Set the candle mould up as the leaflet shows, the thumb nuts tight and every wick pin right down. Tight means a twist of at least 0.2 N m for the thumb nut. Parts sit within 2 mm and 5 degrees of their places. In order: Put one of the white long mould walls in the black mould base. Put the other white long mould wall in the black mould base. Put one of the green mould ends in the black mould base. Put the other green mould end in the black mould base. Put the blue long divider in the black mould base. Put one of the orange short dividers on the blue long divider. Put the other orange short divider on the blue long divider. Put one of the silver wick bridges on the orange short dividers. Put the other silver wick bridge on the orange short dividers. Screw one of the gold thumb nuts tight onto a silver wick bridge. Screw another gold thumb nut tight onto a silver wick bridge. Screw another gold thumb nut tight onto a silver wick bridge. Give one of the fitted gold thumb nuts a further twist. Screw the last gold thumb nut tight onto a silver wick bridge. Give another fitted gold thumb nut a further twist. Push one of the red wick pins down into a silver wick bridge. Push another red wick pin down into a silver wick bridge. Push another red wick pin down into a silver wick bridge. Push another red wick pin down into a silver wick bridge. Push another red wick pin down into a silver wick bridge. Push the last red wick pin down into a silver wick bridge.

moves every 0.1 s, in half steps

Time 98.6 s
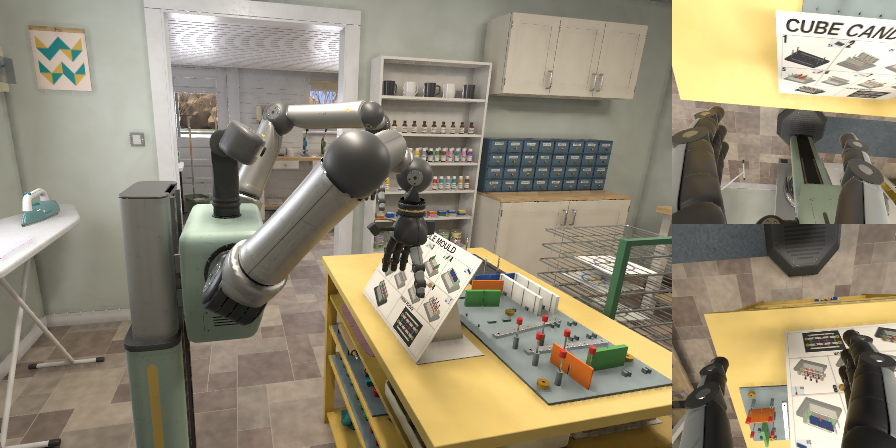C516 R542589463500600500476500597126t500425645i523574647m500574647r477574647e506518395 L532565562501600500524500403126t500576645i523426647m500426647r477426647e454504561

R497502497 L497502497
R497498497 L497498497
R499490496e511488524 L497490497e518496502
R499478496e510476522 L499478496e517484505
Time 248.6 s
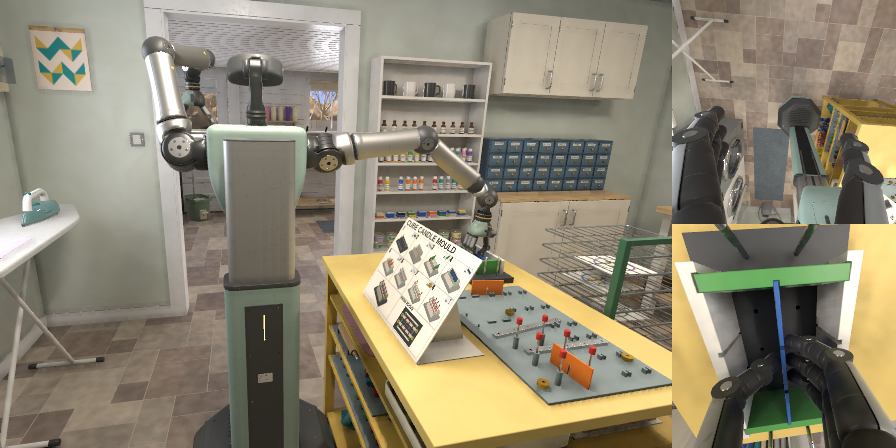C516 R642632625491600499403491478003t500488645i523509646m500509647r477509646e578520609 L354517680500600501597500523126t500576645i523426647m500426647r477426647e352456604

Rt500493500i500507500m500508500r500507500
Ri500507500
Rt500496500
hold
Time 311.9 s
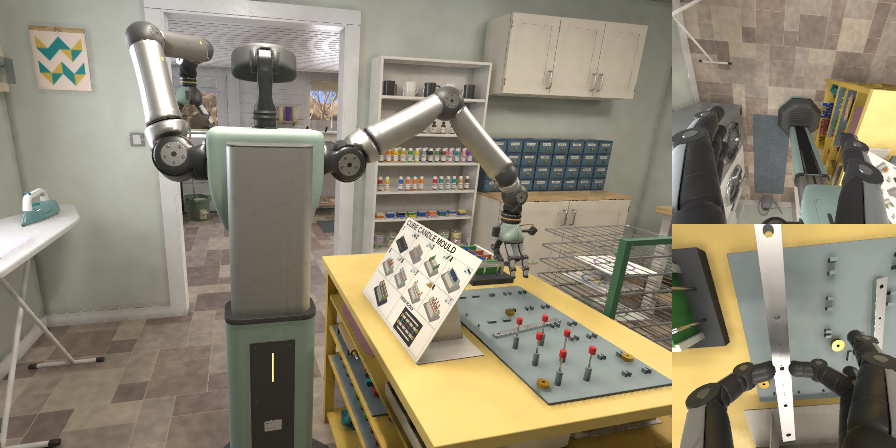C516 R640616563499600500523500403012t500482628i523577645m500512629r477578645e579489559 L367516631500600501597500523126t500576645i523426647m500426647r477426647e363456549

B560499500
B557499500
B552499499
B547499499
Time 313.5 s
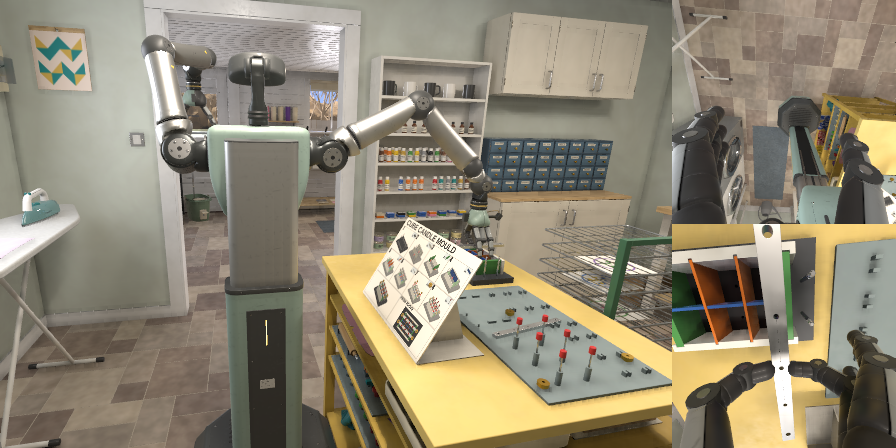C516 R631616604499600500523500403012t500482629i523577645m500512629r477578645e571491605 L358517673500600501597500522126t500576645i523426647m500426647r477426647e355456597

hold
hold
R499496498500518500500 L497498492
R503496503500538500500
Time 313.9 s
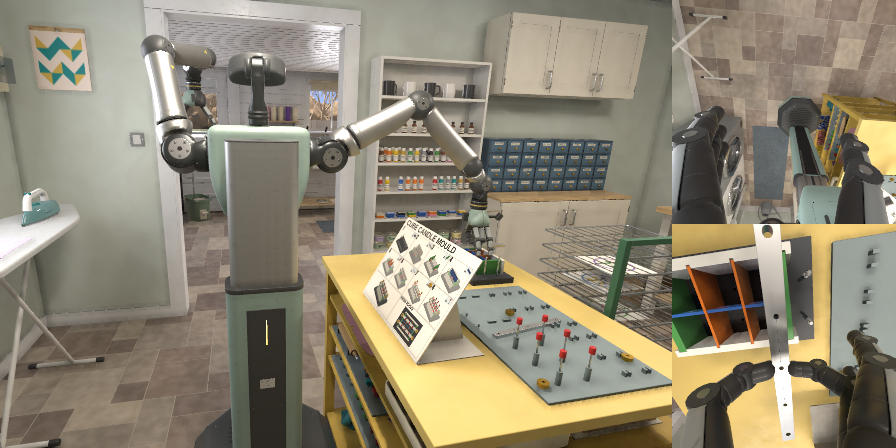C516 R631616604499600500513500401012t500482629i523577645m500512629r477578645e571491604 L358517673500600501597500522126t500576645i523426647m500426647r477426647e355456597

R508498510501558497500
R509498514501574497500
R509496514499584498500
R510494511499588498500
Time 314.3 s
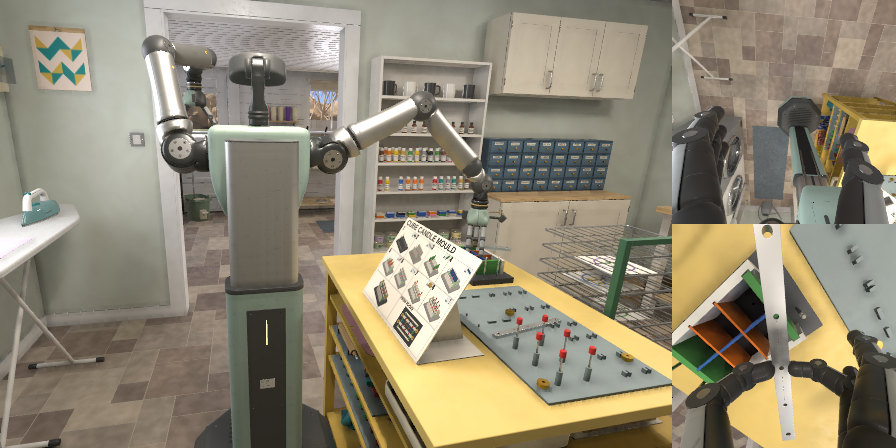C516 R634616608500600499459499409012t500482629i523577645m500512629r477578645e571492600 L358517673500600501597500522126t500576645i523426647m500426647r477426647e355456597

R511494513501590497500
R511494513501592497500
R511496513502590499500
R509496514502590499500
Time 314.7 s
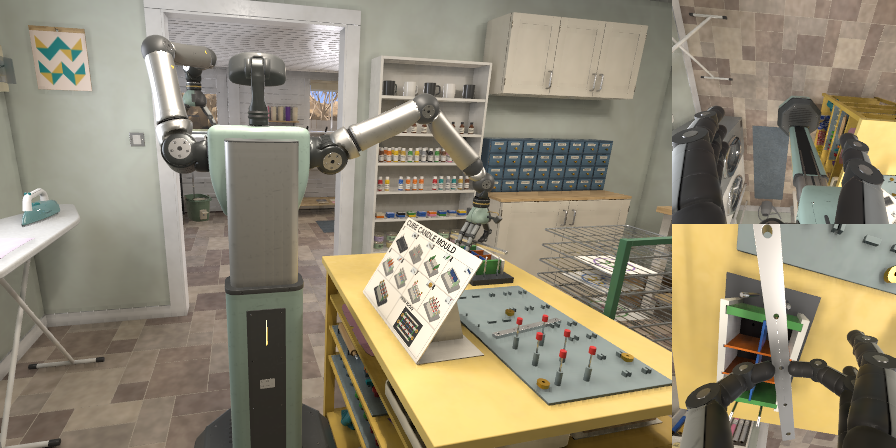C516 R636615611501600500410500456012t500482629i523577645m500512629r477578645e573494595 L358517673500600501597500522126t500576645i523426647m500426647r477426647e355456597

R511496513501590497500
R511496513501590497500
R512496515501590497500
R511496513502590499500
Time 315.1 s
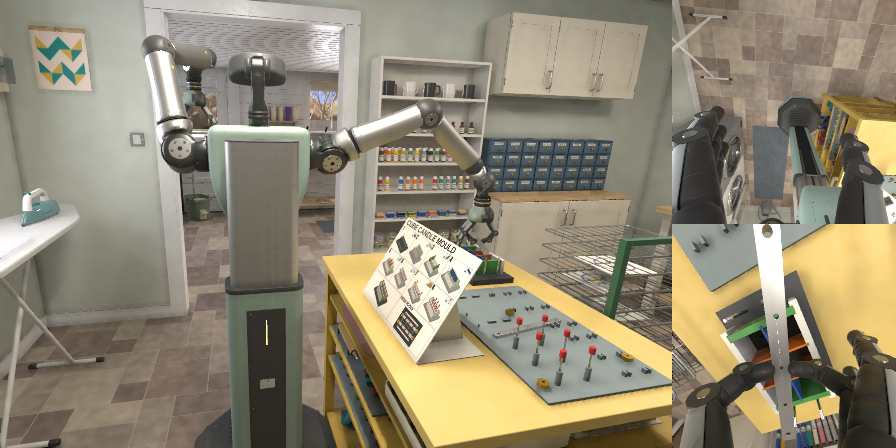C516 R639615614502600499403502522012t500482629i523577645m500512629r477578645e575498592 L358517673500600501597500522126t500576645i523426647m500426647r477426647e355456597

R511494513504590499500
R509496514503590497500
R509496514501590497500
R511496513502590499500
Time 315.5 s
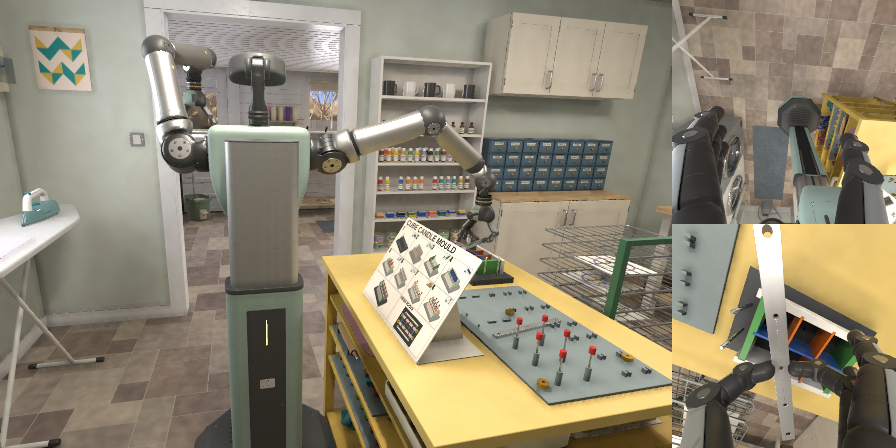C516 R642614618502600499438502579012t500482629i523577645m500512629r477578645e577503589 L358517673500600501597500522126t500576645i523426647m500426647r477426647e355456597

R511496513504590499500
R509496514504590499500
R509494514504590499500
R511494513504590499500
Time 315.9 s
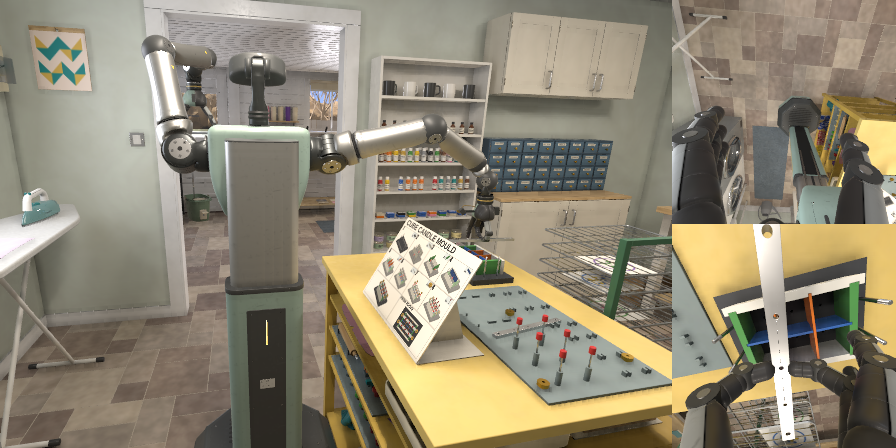C516 R644614621503600500501500600012t500482629i523577645m500512629r477578645e579510589 L358517673500600501597500522126t500576645i523426647m500426647r477426647e355456597

R511494513504590499500
R512496515504590499500
R511496513504592499500
R509496514504588499500
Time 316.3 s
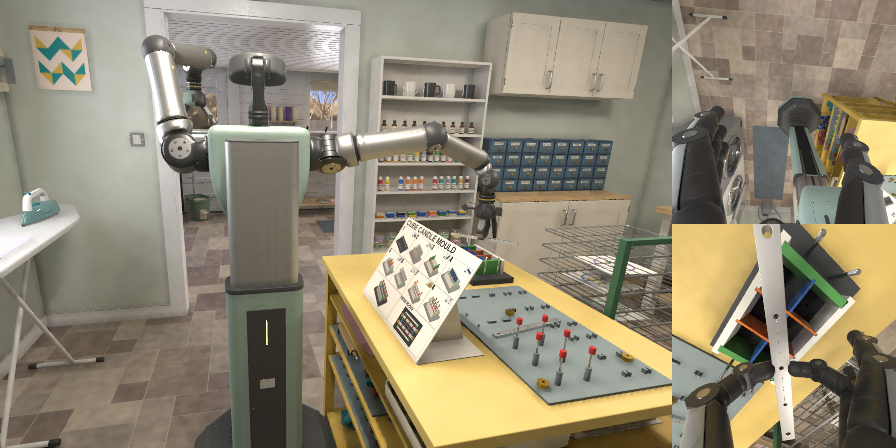C516 R647613624503600500565498576012t500482629i523577645m500512629r477578645e581516591 L358517673500600501597500522126t500576645i523426647m500426647r477426647e355456597

R509496512504582499500
R507498508504572499500
R505504509504562499500
R505512507504550499500
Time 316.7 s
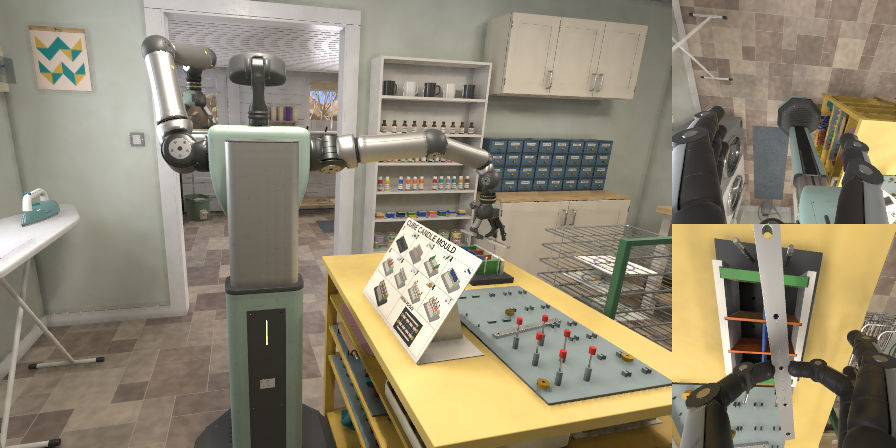C516 R649615627504600501594496534012t500482629i523577645m500512629r477578645e582522594 L358517673500600501597500522126t500576645i523426647m500426647r477426647e355456597

R501522504502532499500
R500528500502518499500
R499518498
hold
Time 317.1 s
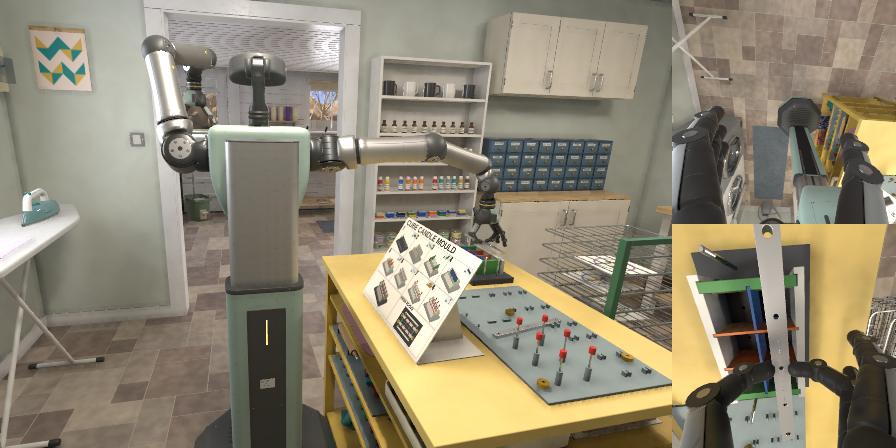C516 R650620628504600501597496523012t500482629i523577645m500512629r477578645e582525595 L358517673500600501597500522126t500576645i523426647m500426647r477426647e355456597

hold
hold
hold
hold
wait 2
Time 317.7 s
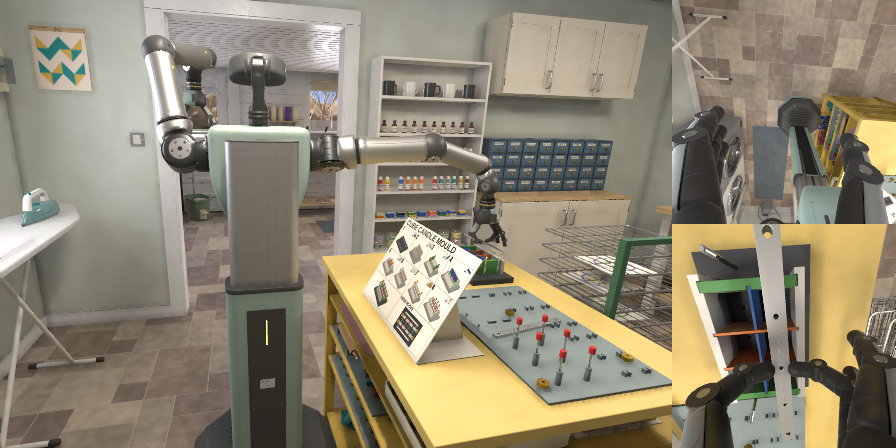C516 R650619628504600501597496523012t500482629i523577645m500512629r477578645e582525595 L358517673500600501597500522126t500576645i523426647m500426647r477426647e355456597

hold
R499494498
hold
hold
hold
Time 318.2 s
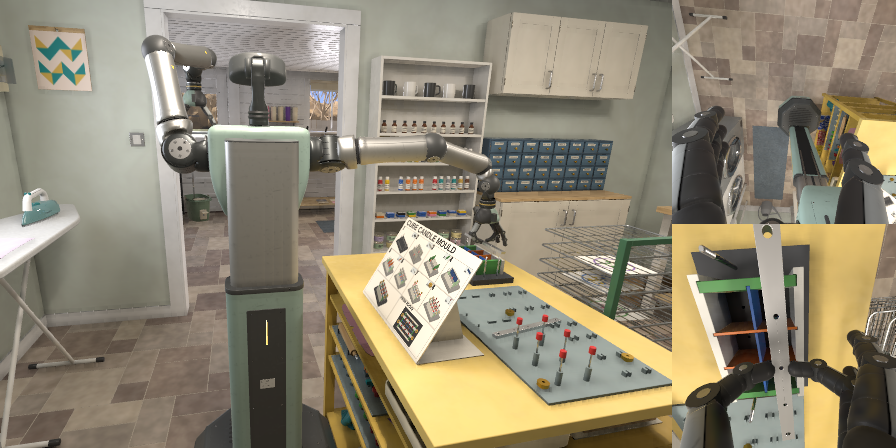C516 R650619628504600501597496523012t500482629i523577645m500512629r477578645e582525596 L358517673500600501597500522126t500576645i523426647m500426647r477426647e355456597

R495500498501502497500
R494502496502502495500
R494502494502500493500
hold
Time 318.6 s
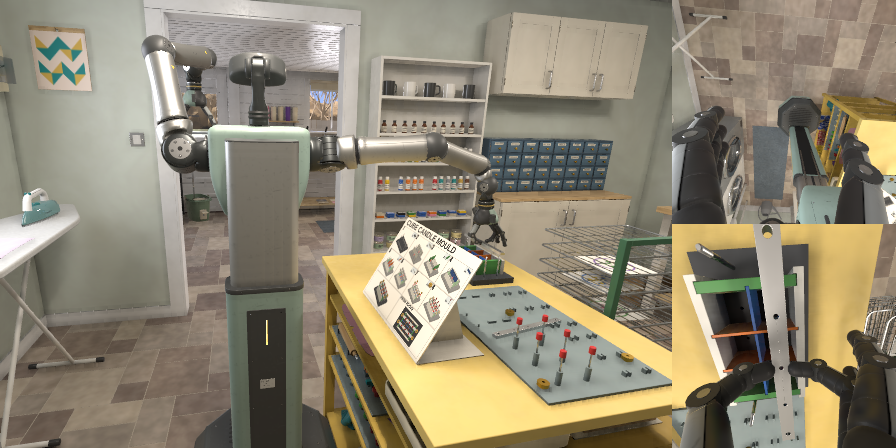C516 R649620627507600502597493522012t500482629i523577645m500512629r477578645e582524591 L358517673500600501597500522126t500576645i523426647m500426647r477426647e355456597

R497498497501500497500
hold
hold
hold
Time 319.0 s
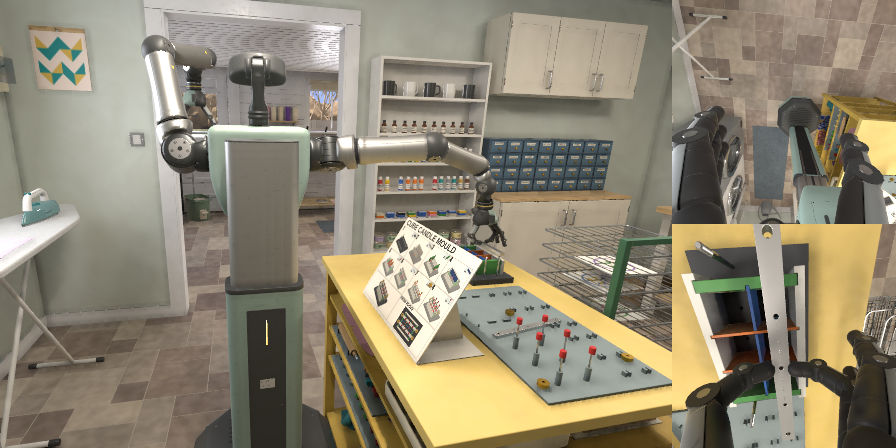C516 R649620627508600502597491522012t500482629i523577645m500512629r477578645e582524590 L358517673500600501597500522126t500576645i523426647m500426647r477426647e355456597

hold
R497500497501500497500
R496504499
R497506499
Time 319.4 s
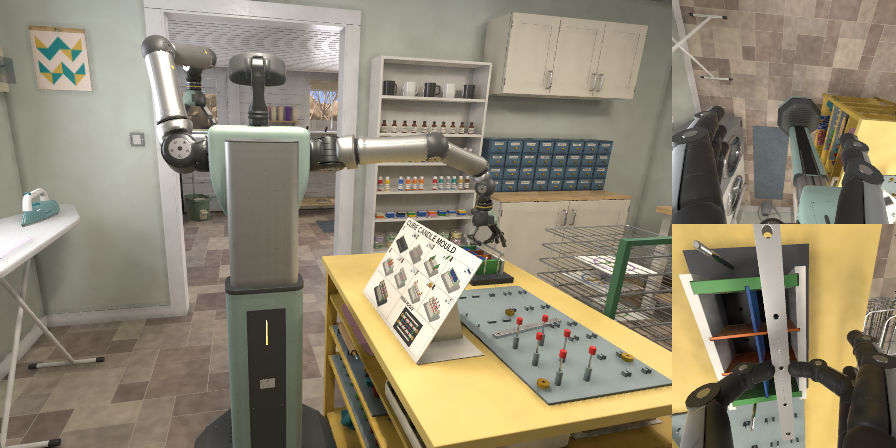C516 R649621628509600503597490522012t500482629i523577645m500512629r477578645e582524589 L358517673500600501597500522126t500576645i523426647m500426647r477426647e355456597

R499504498
R499502496
R497502497
R497502497
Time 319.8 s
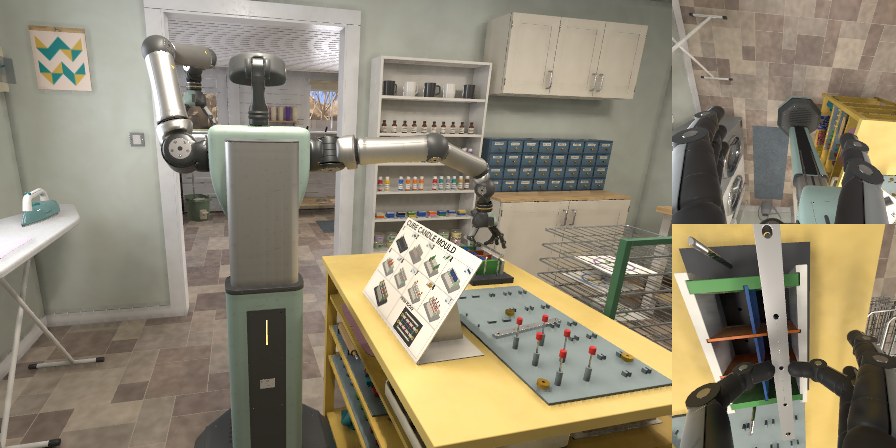C516 R649623628509600503597490522012t500482629i523577645m500512629r477578645e582525589 L358517673500600501597500522126t500576645i523426647m500426647r477426647e355456597

hold
hold
R497498499
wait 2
R499512498
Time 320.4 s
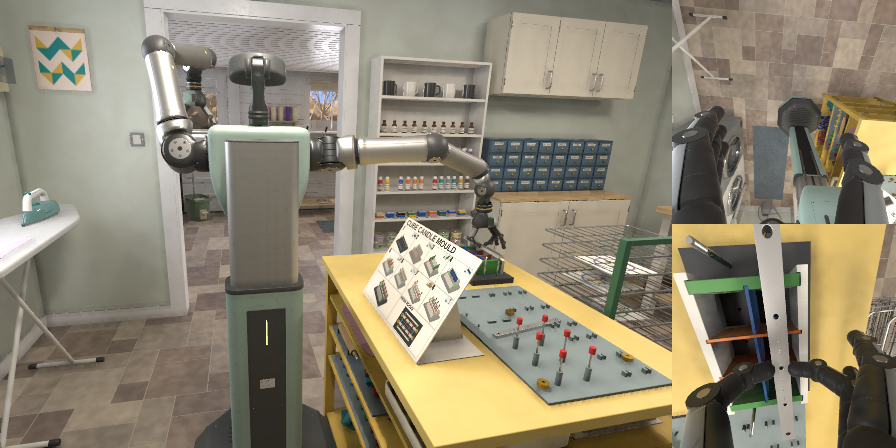C516 R649623628509600503597490522012t500482629i523577645m500512629r477578645e582525589 L358517673500600501597500522126t500576645i523426647m500426647r477426647e355456597

R499526498501500497500
R497524499
R497514497
hold
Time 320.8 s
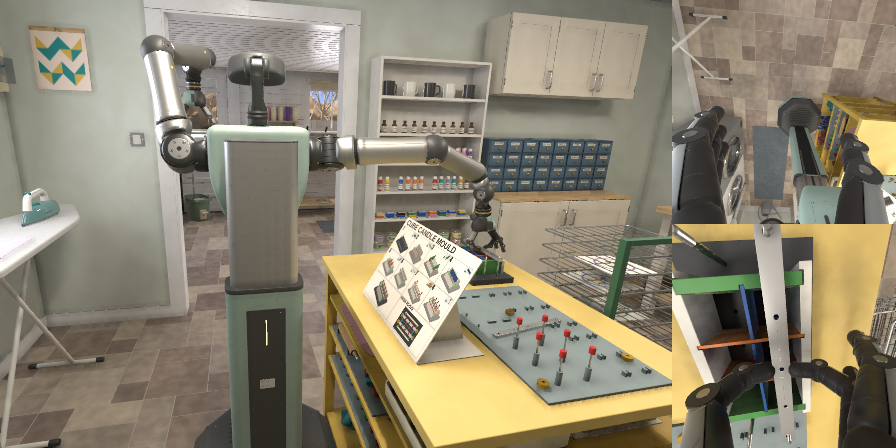C516 R649627628511599503597489522013t500482628i523577645m500512627r477578645e582527589 L357517673500600501597499522126t500576645i523426647m500426647r477426647e355456597

hold
hold
L501498497
Rt500507497m500487493
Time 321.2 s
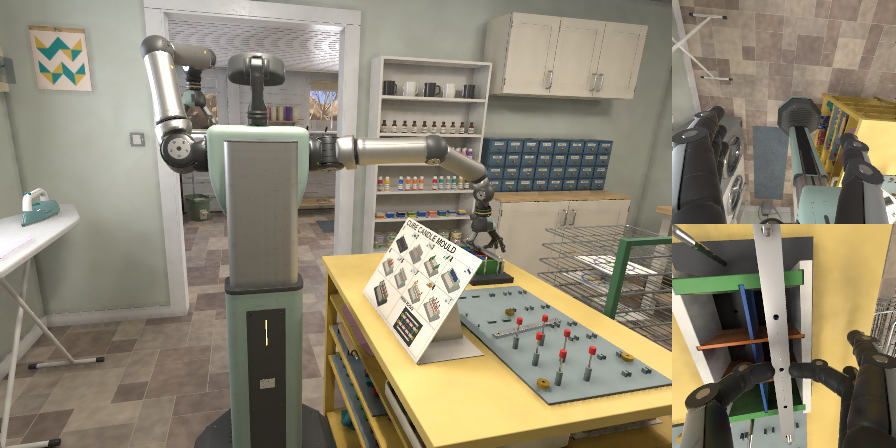C516 R649627628510599503597489522013t500482628i523577645m500512627r477578645e582527590 L358517673500600501597500522126t500576645i523426647m500426647r477426647e355456597

R499504498t500502499m500495498
R499500498t500499500m500500501
R497498499
R497498497t500499500m500501500
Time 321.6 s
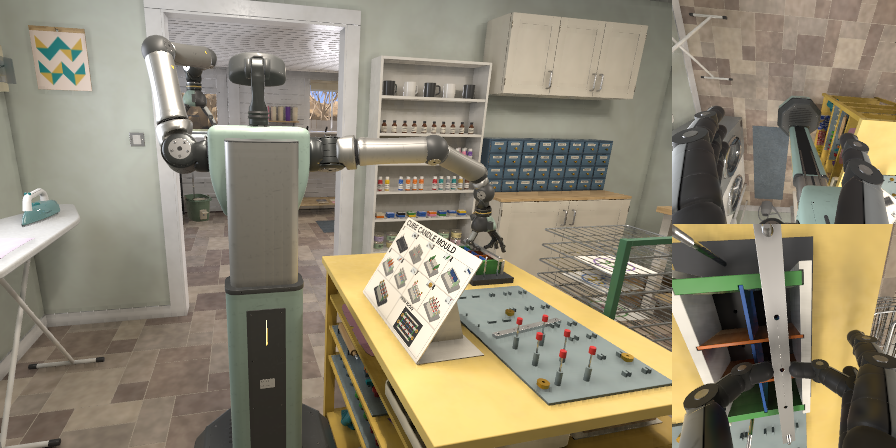C516 R649627628510599503597489522015t500480628i523577645m500513628r477578645e582527589 L358517673500600501597500522126t500576645i523426647m500426647r477426647e355456597

Rt500499500m500501500
R497496497t500497500m500502500
Rm500502500
Rt500499500m500502500
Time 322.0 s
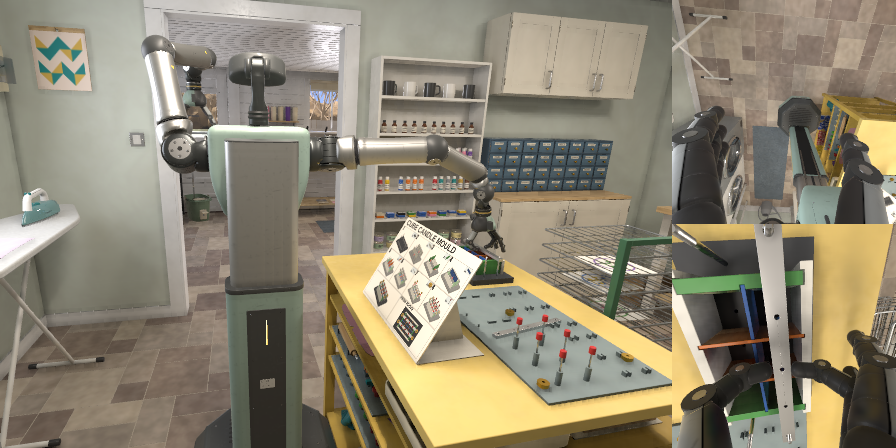C516 R649627628510599503597489522019t500478628i523577645m500515627r477578645e582527589 L358517673500600501597500522126t500576645i523426647m500426647r477426647e355456597

Ri500505498m500502500r500505498
Ri500515492m500503502r500513493
Ri500517491r500514492
Rt500500501i500516490m500503503r500514492
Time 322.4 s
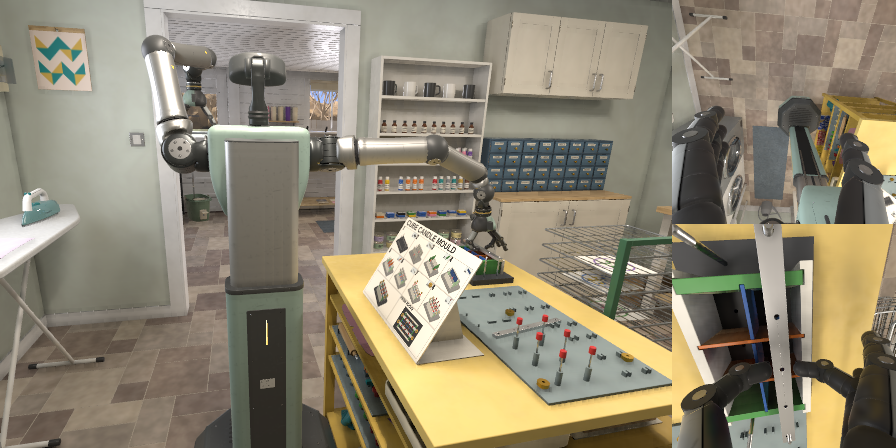C516 R649627628510599503597489522022t500478628i523592638m500518629r477589639e582526589 L358517673500600501597500522126t500576645i523426647m500426647r477426647e355456597

Rt500503501i500513490m500500502r500515489
Rt500506500i500508493m500496501
Rt500506500
Rm500495500
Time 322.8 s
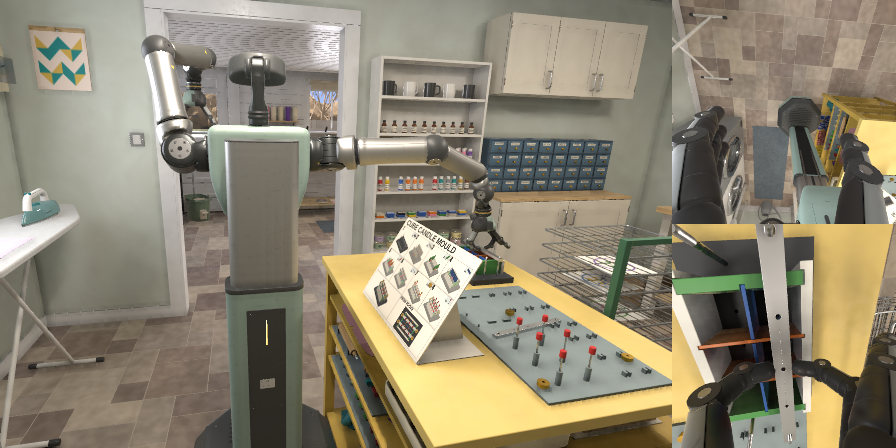C516 R649627628510599503597489522015t500482629i523599633m500515631r477599633e582526589 L358517673500600501597500522126t500576645i523426647m500426647r477426647e355456597

Rt500498500m500495500
Rt500502498i500503497m500494497r500503498
R499498498t500507496i500499500m500488493r500499500
Rt500512493i500496503m500484489r500496503
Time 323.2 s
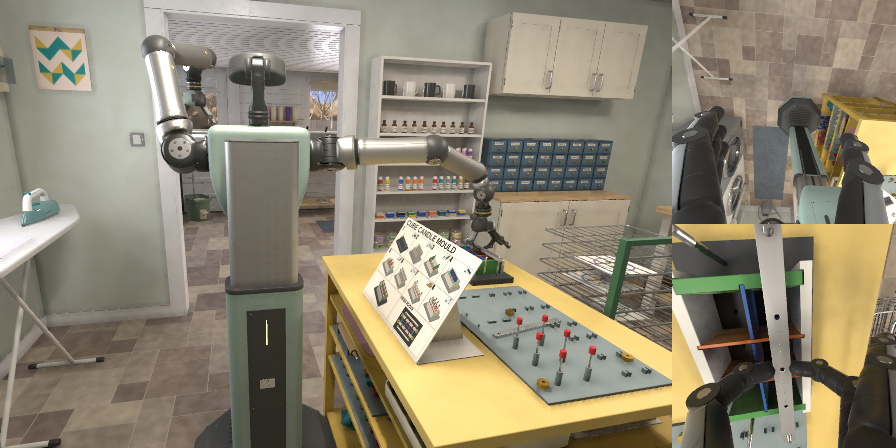C516 R649627628510599503597489522013t500482629i523597634m500513630r477599633e582526589 L358517673500600501597500522126t500576645i523426647m500426647r477426647e355456597

Ri500495504r500494505
Rt500512493i500496503m500484491r500494505
Ri500497502r500493505
Rr500494504
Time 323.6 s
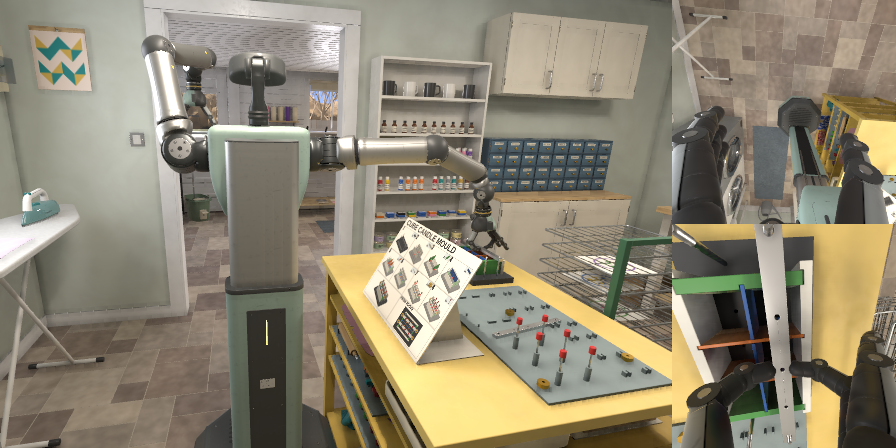C516 R649627628510599503597489522012t500483629i523589640m500513629r477591638e582526589 L358517673500600501597500522126t500576645i523426647m500426647r477426647e355456597

Rr500495503
Ri500501499r500494503
hold
Rr500494503
Ri500503498r500494503
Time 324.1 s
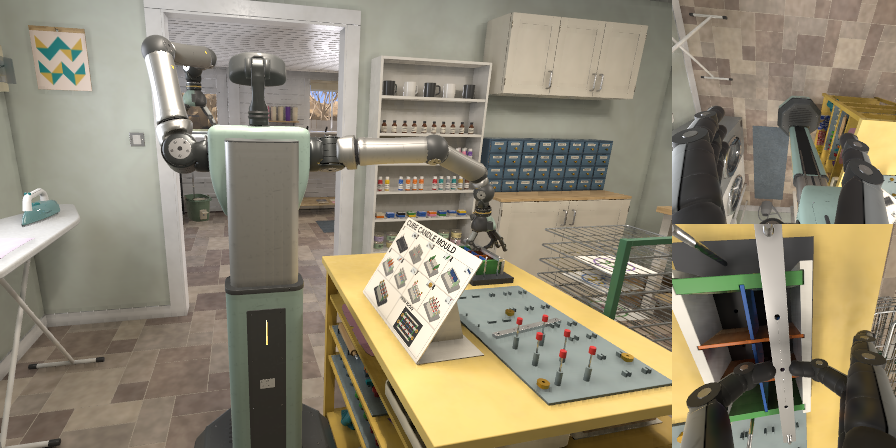C516 R649627628510599503597489522012t500483629i523585643m500513629r477584642e582526589 L358517673500600501597500522126t500576645i523426647m500426647r477426647e355456597

hold
R497496497499500503500r500495502
R497496497499500504500
R497498497
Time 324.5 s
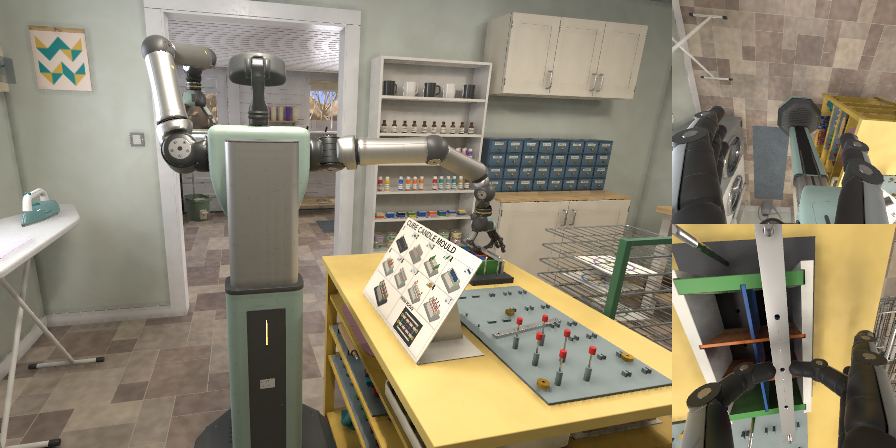C516 R649627628508600503597491522012t500483629i523585642m500513629r477578645e582527590 L358517673500600501597500522126t500576645i523426647m500426647r477426647e355456597

R499500496
R499500496
hold
R497500497
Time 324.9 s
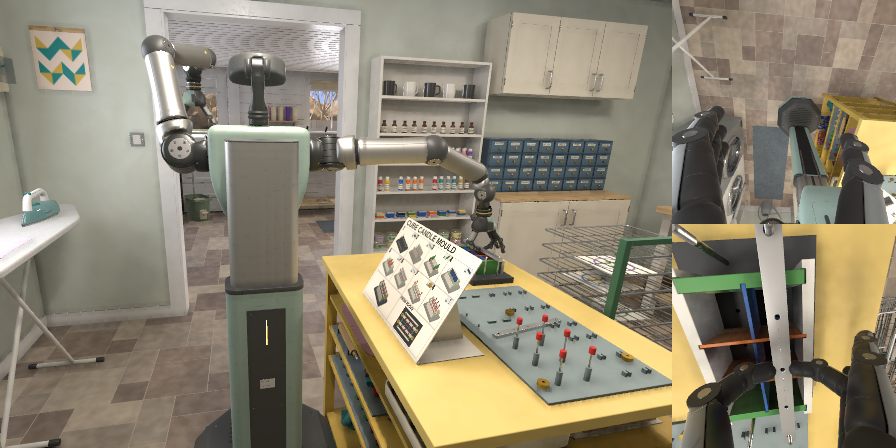C516 R649627627508600503597491522012t500483629i523585642m500513630r477578645e582527591 L358517673500600501597500522126t500576645i523426647m500426647r477426647e355456597

hold
R499498498
hold
hold
R497498497
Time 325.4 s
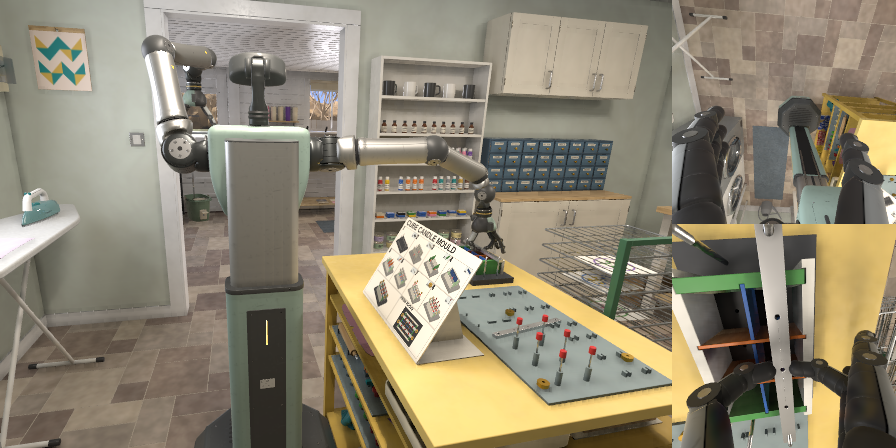C516 R649627627508600503597491522012t500483629i523586642m500513630r477578645e582527591 L358517673500600501597500522126t500576645i523426647m500426647r477426647e355456597

hold
R499498496t500512493m500484492
hold
hold
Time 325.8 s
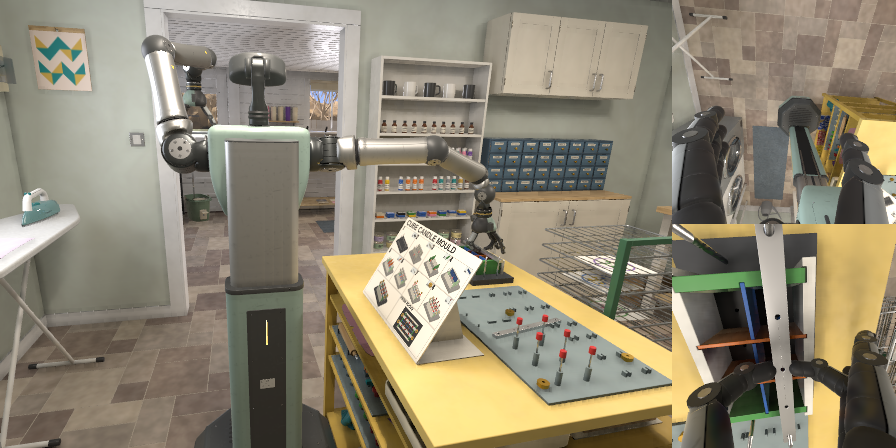C516 R649628627508600503597491522012t500483629i523586642m500513630r477578645e582527591 L358517673500600501597500522126t500576645i523426647m500426647r477426647e355456597

R497502499
R497508499
hold
hold
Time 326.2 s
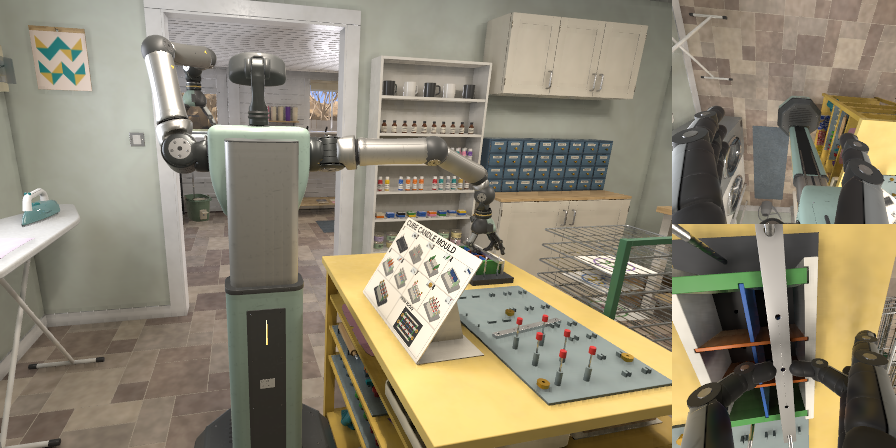C516 R649629627508600503597491522012t500483628i523586642m500513630r477578645e582528591 L358517673500600501597500522126t500576645i523426647m500426647r477426647e355456597

Rt500509495i500502499m500488494
Rt500503498i500501500m500495498
Rt500499500m500499500
Rm500501500
Rt500499500
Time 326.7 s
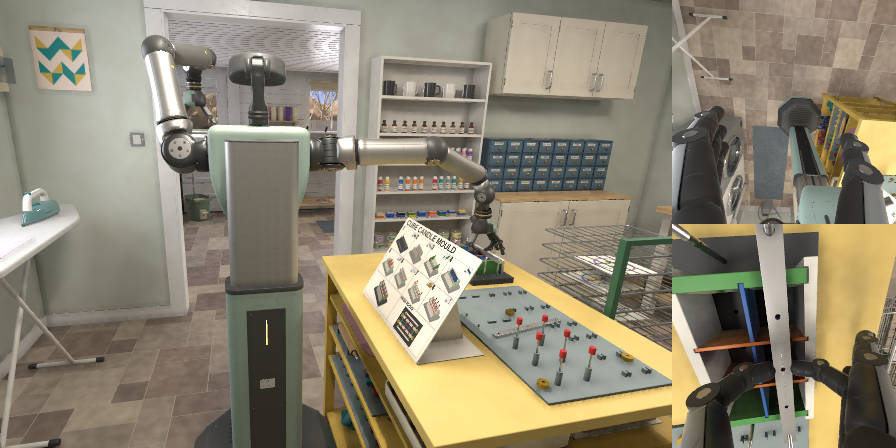C516 R649629627508600503597491522016t500482629i523585643m500515631r477578645e582528591 L358517673500600501597500522126t500576645i523426647m500426647r477426647e355456597

Rt500499500i500501500m500501500
Rt500497500i500502499m500503500r500502499
Rt500495500m500504499
Rt500494500
Rm500502500
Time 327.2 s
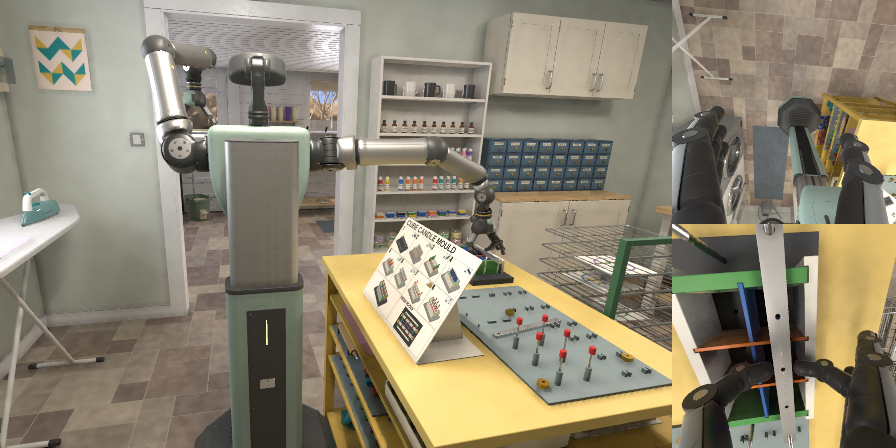C516 R649629627508600503597491522022t500479628i523587641m500518630r477579644e582528591 L358517673500600501597500522126t500576645i523426647m500426647r477426647e355456597

Rt500496500
Rt500497501
R497496499
R497482499
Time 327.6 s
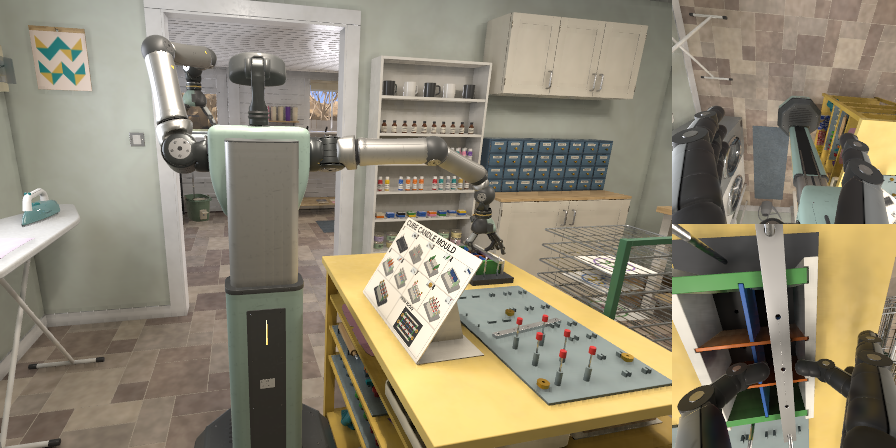C516 R649628627508600503597492522026t500475628i523587641m500519630r477579644e582528591 L358517673500600501597500522126t500576645i523426647m500426647r477426647e355456597

R499464496t500499501
R499450496t500502500i500506496r500510495
R499444496t500503500i500511492r500516491
R497454499i500509494
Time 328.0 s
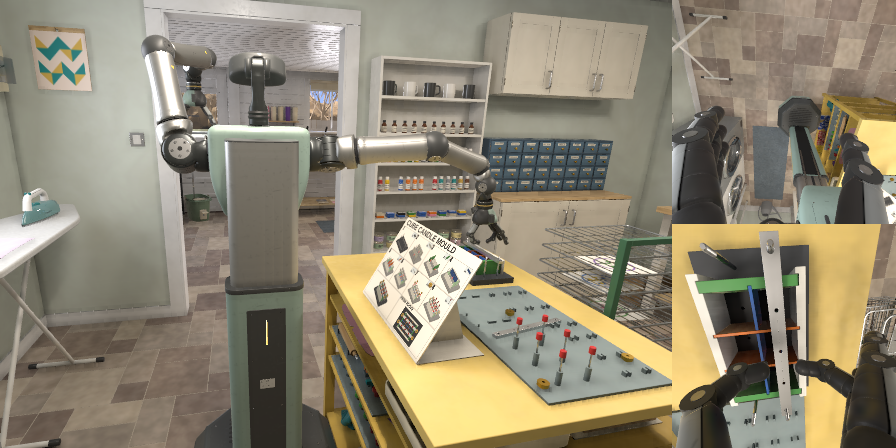C516 R649618627508600503597491522025t500477629i523593637m500519630r477590639e582524589 L358517673500600501597500522126t500576645i523426647m500426647r477426647e355456597

R497468499t500502500m500501500r500512491
R499484498i500505496r500510493
Rt500501500i500507494
Rr500505496
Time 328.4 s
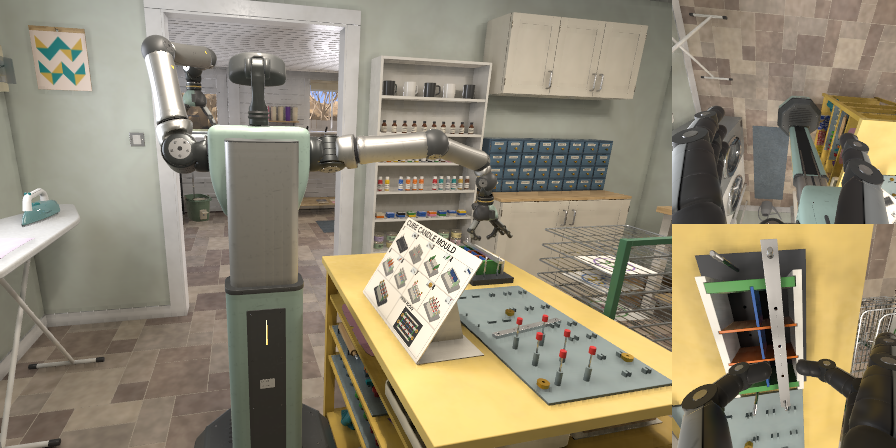C516 R649616627508600503597491522024t500478629i523600631m500520630r477601630e582522588 L358517673500600501597500522126t500576645i523426647m500426647r477426647e355456597

hold
hold
B495500500
B485500500
R498498494 B474500500
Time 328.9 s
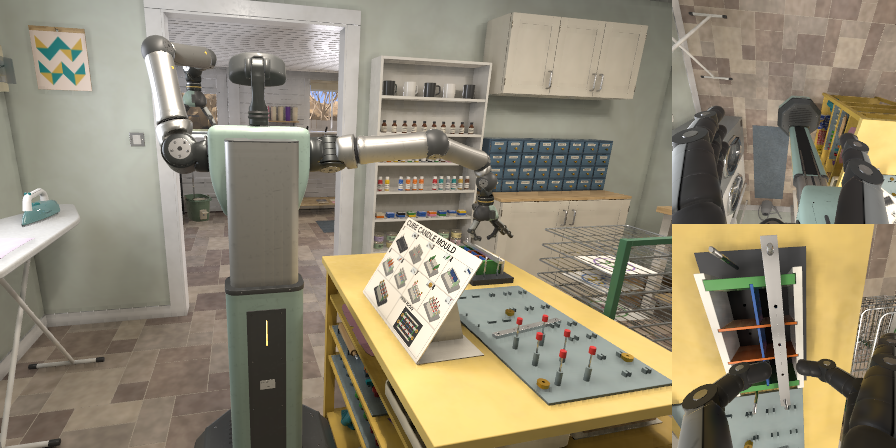C516 R649616626508600502597491522024t500478629i523601630m500520630r477602629e582522586 L358518672500600500597500522126t500576645i523426647m500426647r477426647e356456594

B464501500
B454501500
B447501500
B441501501
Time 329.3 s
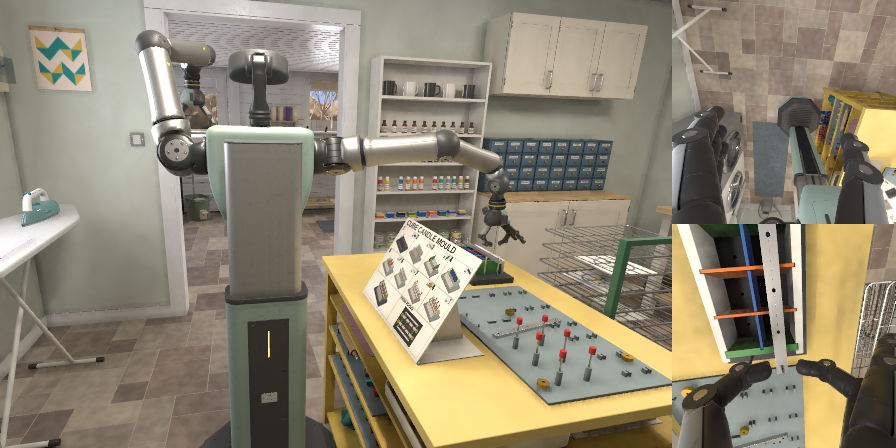C516 R654616606508600502597491522024t500478629i523601630m500520630r477602629e586522566 L363517653500600501598500522126t500576645i523426647m500426647r477426647e359456575

R492496496500500500500 B436501502
B433501500
B432502500
B432502500
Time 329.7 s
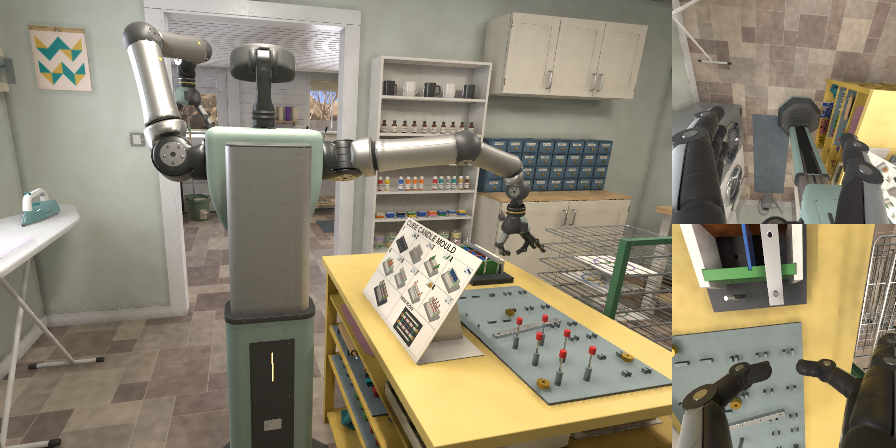C516 R659615578508600503597491522024t500478629i523601630m500520630r477602629e591520536 L368516623500600501597499523126t500576645i523426647m500426647r477426647e363456544

B435501500
B439501499
B445501500
R494498496 B453501500
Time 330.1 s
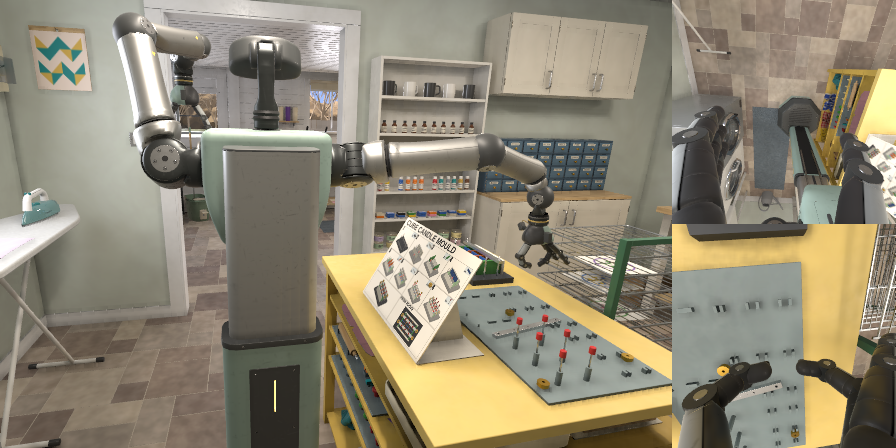C516 R666616553508600502597492522024t500478629i523601630m500520630r477602629e597521511 L375517598500600501597500523126t500576645i523426647m500426647r477426647e369456520

B461500500
B470501500
B481501500
B491500500
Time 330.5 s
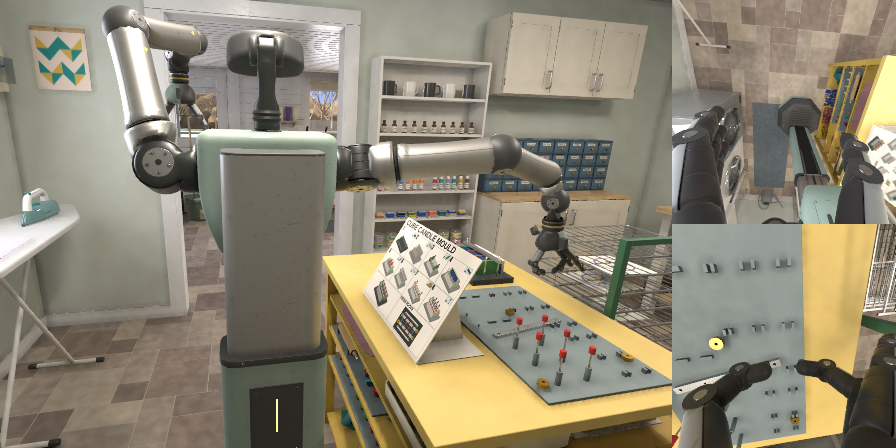C516 R668615539508600503597491522024t500478629i523601630m500520630r477602629e600521498 L377516584500600501597500523126t500576645i523426647m500426647r477426647e372456507

hold
hold
hold
hold
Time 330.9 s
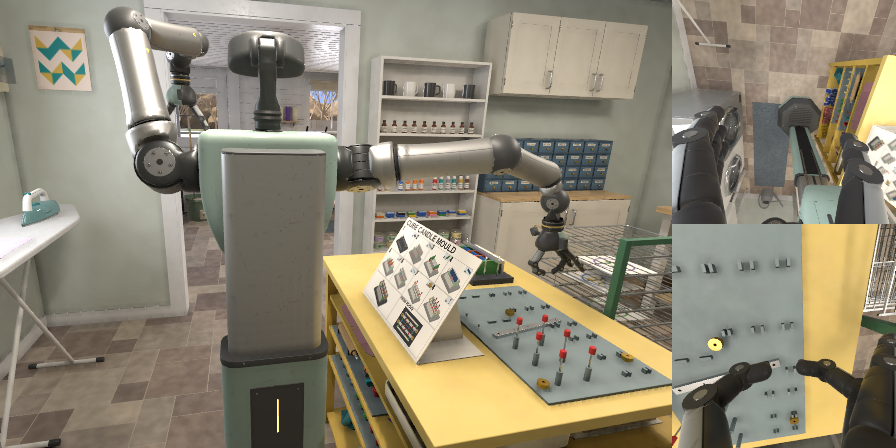C516 R668616540508600502597492522024t500478629i523601630m500520630r477602629e600521497 L377517586500600500597500523126t500576645i523426647m500426647r477426647e372456506

hold
hold
R495500498
hold
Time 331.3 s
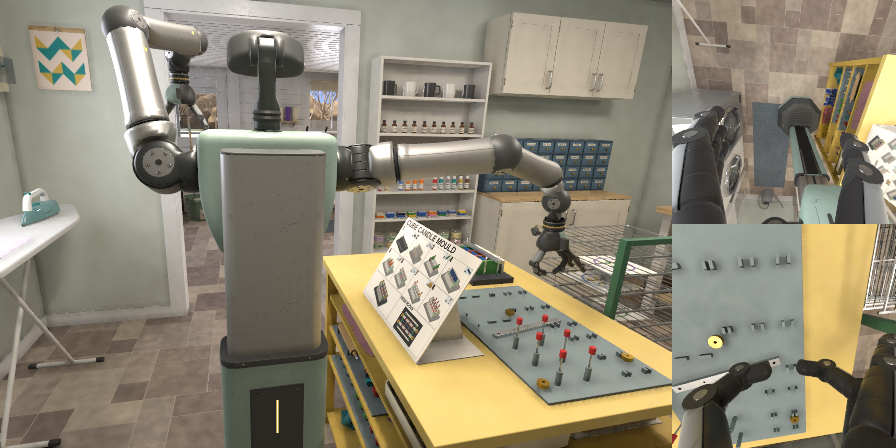C516 R668615539508600502597491522024t500478629i523601630m500520630r477602629e600521497 L377516584500600501597500523126t500576645i523426647m500426647r477426647e372456505

hold
R494500494498482501500t500499500m500501500 L498502494
R492502490497462499500t500498500m500502500
R491504488496440499500
